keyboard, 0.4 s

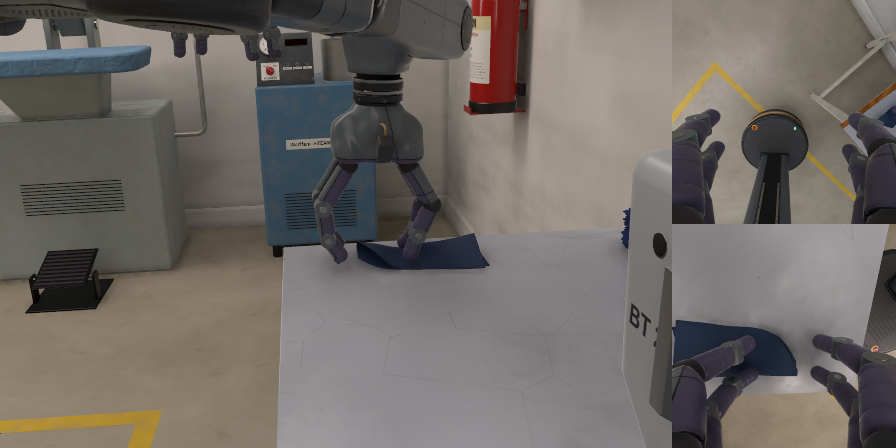R 35 304 818, -5 100 -1, -99 -5 -9, 69, tips 22 -44 176, 22 44 176, -22 44 176, -22 -44 176. L -177 76 1107, 0 100 0, 75 0 -66, 151, tips 22 88 176, 22 -88 176, -22 -88 176, -22 88 176. Camera 330, -1 32 95, 100 4 0

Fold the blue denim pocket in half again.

R> f5
